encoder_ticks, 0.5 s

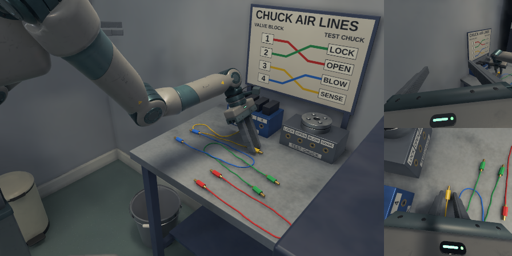R joints 33 -13 17 64 -47 -87 77, 668 -320 19, 3 -47 -88, -100 -6 1, 30. L joints -4 26 20 123 -102 50 -38, 589 322 365, 84 -54 -7, -54 -84 -2, 128. Torso joints 902. Base. Camera -135 -795 629, 62 61 -50, 69 -72 -2
2420,1905,2242,2777,1514,1059,2923,30,2007,2346,2273,3453,887,2615,1621,128,902,0,0,2048

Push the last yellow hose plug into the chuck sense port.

2420,1905,2242,2775,1514,1060,2924,0,2007,2346,2273,3453,887,2615,1621,128,902,0,0,2048
